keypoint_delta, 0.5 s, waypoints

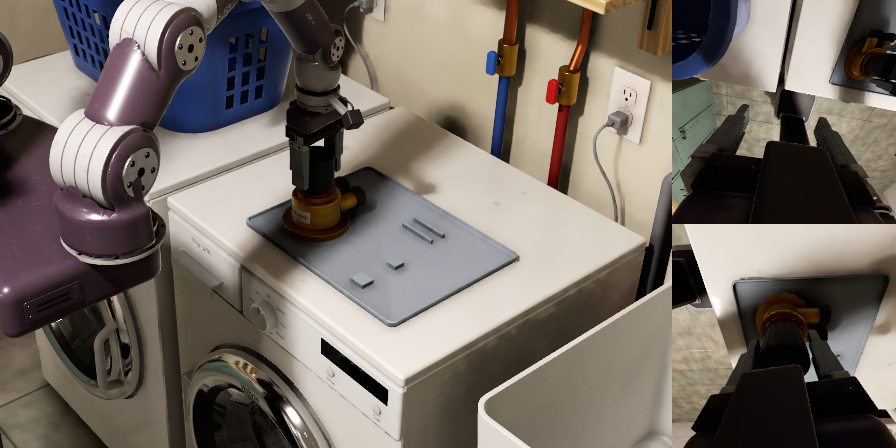R -13 926 1545, 0 100 0, 66 0 75, 67. L -241 740 1665, 0 100 0, 65 0 -76, 94. Base. Camera 1031, 1 55 83, 100 -2 0

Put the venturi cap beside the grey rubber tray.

R501501500473499587527499412 L500500499500500501500499501 B500500500
